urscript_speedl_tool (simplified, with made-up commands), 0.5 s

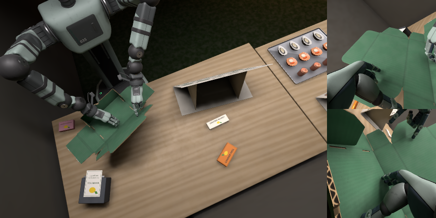R -362 939 307, 3 100 -1, 94 -4 -35, 81, tips 13 -11 102, 18 89 104, 3 90 105, -10 90 102. L -182 823 331, 1 96 -29, -5 29 96, 60, tips 13 10 103, 13 -88 104, 5 -36 62, -9 -34 56. Base. Camera 1732, -6 93 36, 100 6 0

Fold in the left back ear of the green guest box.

right: speedl(in_tool([0.000, 0.000, 0.000, 0.00, 0.00, 0.00]), a=5)
right: rq_move(24)
right: set_thumb([0.000, 0.000, 0.000])
right: set_index([0.000, 0.000, 0.000])
right: set_middle([0.000, 0.000, 0.000])
right: set_ring([0.000, 0.000, 0.000])
left: speedl(in_tool([-0.036, -0.029, 0.042, -0.09, -0.02, -0.04]), a=5)
left: rq_move(63)
left: set_thumb([0.000, 0.000, 0.000])
left: set_index([-0.001, 0.003, -0.001])
left: set_middle([0.000, 0.000, 0.000])
left: set_ring([0.000, 0.000, 0.000])
set_base([0.000, 0.000, 0.000])
